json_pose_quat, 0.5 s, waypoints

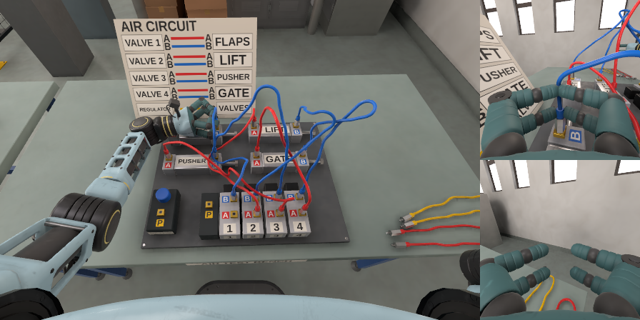R 276 -620 998, 48 -87 0, -87 -48 0, 26, tips 18 -21 109, 19 21 109, -19 21 109, -19 -21 109. L 591 58 929, 24 -97 7, -97 -25 -3, 0, tips 19 4 107, 19 -8 107, -19 -10 109, -19 11 110. Base. Head 0 57. Camera 119 -1 1411, 54 0 -84, 0 -100 0
{"right": {"position": [0.276, -0.620, 0.998], "rotation": [0.360, 0.610, -0.358, 0.609], "gripper": 0.026, "thumb": [0.018, -0.021, 0.109], "index": [0.019, 0.021, 0.109], "middle": [-0.019, 0.021, 0.109], "ring": [-0.019, -0.021, 0.109]}, "left": {"position": [0.591, 0.058, 0.929], "rotation": [0.441, 0.533, -0.427, 0.582], "gripper": 0.000, "thumb": [0.019, 0.004, 0.107], "index": [0.019, -0.008, 0.107], "middle": [-0.019, -0.010, 0.109], "ring": [-0.019, 0.011, 0.110]}, "base": [0.000, 0.000, 0.000], "head": [0.000, 0.997]}

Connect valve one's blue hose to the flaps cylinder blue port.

{"right": {"position": [0.278, -0.620, 0.998], "rotation": [0.360, 0.610, -0.358, 0.608], "index": [0.019, 0.022, 0.109], "middle": [-0.019, 0.022, 0.109]}, "left": {"position": [0.590, 0.060, 0.926], "rotation": [0.443, 0.534, -0.425, 0.582], "gripper": 0.027, "thumb": [0.019, 0.020, 0.109], "index": [0.019, -0.022, 0.109], "middle": [-0.019, -0.023, 0.109], "ring": [-0.019, 0.022, 0.109]}, "head": [-0.002, 0.996]}
